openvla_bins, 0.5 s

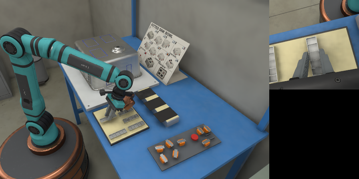R -138 141 1062, -41 83 37, -50 -54 67, 25. Base. Camera 794, 0 -78 -63

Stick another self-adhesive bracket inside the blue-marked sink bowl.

128 119 120 128 128 128 0 128 128 128
